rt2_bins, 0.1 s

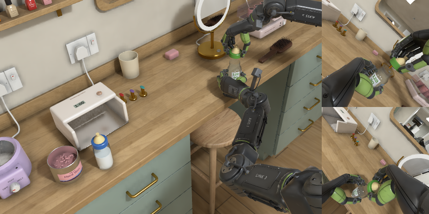R 629 -203 147, 3 2 -100, 93 35 4, 38, tips 16 19 124, 21 70 125, 4 74 125, -13 65 121, -27 68 109. L 620 -195 59, 53 -82 -21, -84 -54 0, 43, tips 16 -18 124, 21 -75 125, 4 -75 125, -12 -74 122, -27 -88 110. Camera -47 652 820, 61 -45 -65, -64 -76 -8

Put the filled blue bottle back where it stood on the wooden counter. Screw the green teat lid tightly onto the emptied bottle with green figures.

0 126 129 124 131 123 128 191 128 128 128 128 128 128 128 128 128 128 128 128 128 128 128 128 128 128 128 128 128 181 128 128 128 128 128 128 128 128 128 128 128 128 128 128 128
